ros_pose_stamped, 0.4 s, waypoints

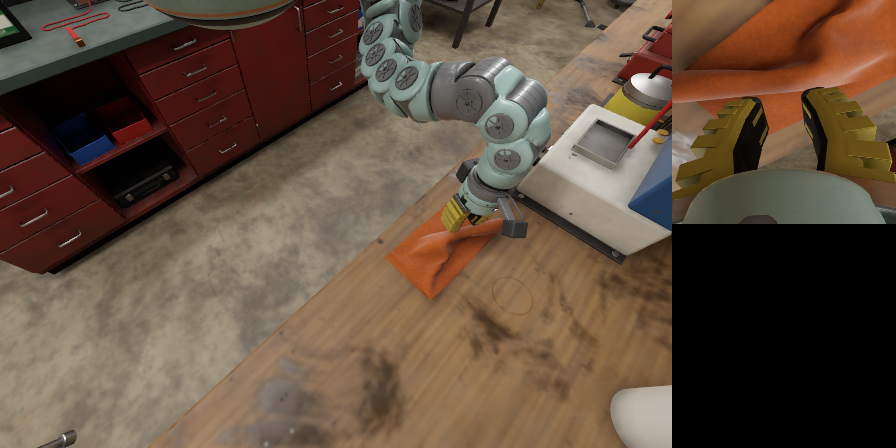R 441 -334 69, -1 0 -100, -94 -33 1, 28. Camera 202 -629 522, -1 52 -85, 100 2 0
pose: {position: {x: 0.4406, y: -0.3342, z: 0.0687}, orientation: {x: 0.817, y: -0.577, z: -0.005, w: 0.002}}
gripper: {position: 0.0283}

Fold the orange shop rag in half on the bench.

pose: {position: {x: 0.4972, y: -0.3090, z: 0.0648}, orientation: {x: 0.782, y: -0.624, z: -0.002, w: -0.001}}
gripper: {position: 0.0314}
